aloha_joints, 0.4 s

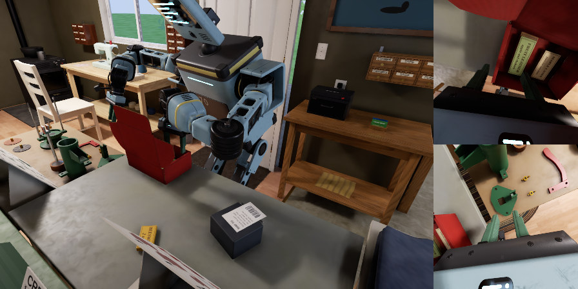R joints 141 75 -121 131 74 -70 -122, 441 -341 945, 34 0 -94, 0 -100 0, 30. L joints 102 27 -81 126 83 -99 114, 351 71 928, 0 0 -100, 28 -96 0, 68. Torso joints 421. Base. Camera 817 826 1424, -59 -64 -48, -74 67 2
[1.788, 0.472, -1.415, 2.202, 1.447, -1.729, 1.989, 0.62, 2.457, 1.312, -2.115, 2.279, 1.288, -1.219, -2.129, 0.27, 0.421, 0.000, 0.000, 0.000]

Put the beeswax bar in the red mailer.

[1.773, 0.757, -1.379, 2.400, 1.476, -1.713, 2.045, 0.62, 2.459, 1.312, -2.114, 2.281, 1.289, -1.222, -2.128, 0.27, 0.421, 0.000, 0.000, 0.000]
